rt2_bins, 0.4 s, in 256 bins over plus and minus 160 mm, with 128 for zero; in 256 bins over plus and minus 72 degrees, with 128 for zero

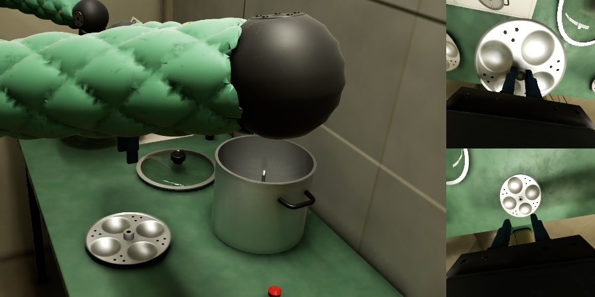R 487 -118 1001, 0 0 -100, 0 -100 0, 42. L 545 314 947, 0 0 -100, -8 -100 0, 20. Base. Camera 189 -975 1485, 46 76 -46, 87 -48 7

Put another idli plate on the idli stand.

0 128 128 128 128 128 128 158 156 77 158 128 127 122 255 128 128 128
